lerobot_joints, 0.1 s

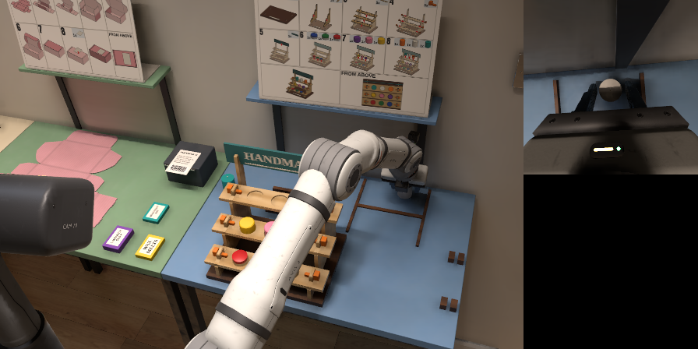R joints 39 59 68 17 27 -29, 681 -473 31, 43 -18 -88, -40 -92 0, 52. Torso joints 480. Base. Camera -417 -141 1090, 75 4 -66, -4 -99 -11
{"j1.pos": 39.5, "j2.pos": 59.1, "j3.pos": 68.2, "j4.pos": 17.0, "j5.pos": 26.7, "j6.pos": -29.2, "grip.pos": 47, "t1.pos": 480.0, "forward.pos": 0.0, "left.pos": 0.0, "turn_left.pos": 0.0}

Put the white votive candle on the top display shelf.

{"j1.pos": 39.4, "j2.pos": 59.1, "j3.pos": 68.2, "j4.pos": 17.0, "j5.pos": 26.8, "j6.pos": -29.2, "grip.pos": 11, "t1.pos": 480.0, "forward.pos": 0.0, "left.pos": 0.0, "turn_left.pos": 0.0}
